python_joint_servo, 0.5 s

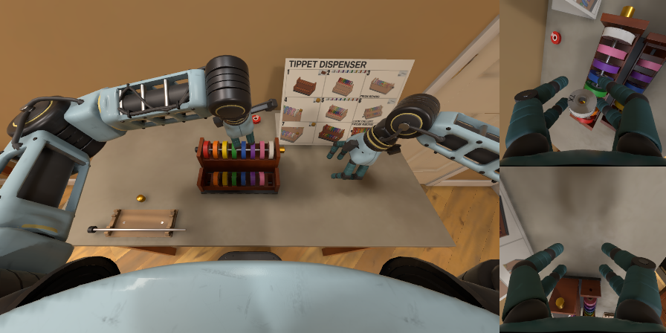R joints 67 82 -71 127 -92 78 44, 397 -275 105, 10 17 -98, -99 1 -10, 52, tips 18 -34 131, 19 34 131, -19 33 131, -19 -34 131. L joints 84 26 -76 117 61 -100 101, 459 26 197, 48 -2 -88, -85 -28 -45, 40, tips 19 28 131, 19 -28 131, -19 -29 131, -19 27 131. Torso joints 708. Base. Head 0 58. Camera 122 -1 544, 53 0 -85, 0 -100 0
right.servo_j([1.173, 1.429, -1.240, 2.210, -1.601, 1.358, 0.769])
right.gripper.move(0.052)
right.move_thumb(0.018, -0.034, 0.131)
right.move_index(0.019, 0.034, 0.131)
right.move_middle(-0.019, 0.033, 0.131)
right.move_ring(-0.019, -0.034, 0.131)
left.servo_j([1.463, 0.447, -1.328, 2.051, 1.063, -1.750, 1.771])
left.gripper.move(0.040)
left.move_thumb(0.019, 0.028, 0.131)
left.move_index(0.019, -0.028, 0.131)
left.move_middle(-0.019, -0.029, 0.131)
left.move_ring(-0.019, 0.027, 0.131)
torso.move(0.708)
base.move(0.000, 0.000, 0.000)
head.move(0.001, 1.014)

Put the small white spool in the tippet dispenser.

right.servo_j([1.216, 1.431, -1.274, 2.211, -1.591, 1.360, 0.770])
right.gripper.move(0.053)
right.move_thumb(0.019, -0.034, 0.131)
right.move_index(0.019, 0.035, 0.130)
right.move_middle(-0.019, 0.034, 0.131)
left.servo_j([1.735, -0.016, -1.574, 1.732, 1.410, -1.774, 1.840])
left.move_middle(-0.019, -0.023, 0.130)
left.move_ring(-0.019, 0.022, 0.129)
torso.move(0.705)
